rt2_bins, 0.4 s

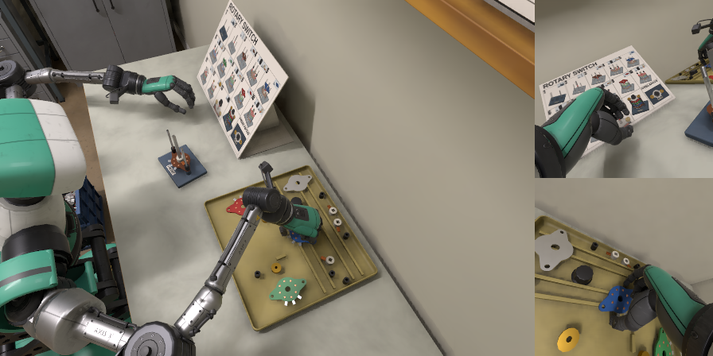R 697 -281 24, 0 -1 -100, 93 -36 0, 45, tips 15 5 124, 15 88 125, 6 44 74, -10 40 66, -22 39 59. L 569 224 78, 50 -43 -75, -75 22 -63, 20, tips 15 -30 124, 21 -64 125, 4 -65 125, -12 -65 122, -27 -67 109. Base. Camera 432 -577 806, 27 51 -82, 89 -45 2

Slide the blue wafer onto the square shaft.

0 128 128 125 128 128 128 136 128 128 128 128 128 128 128 128 128 128 128 128 128 128 128 128 128 128 128 128 128 202 128 128 128 128 128 128 128 128 128 128 128 128 128 128 128 128 128 128
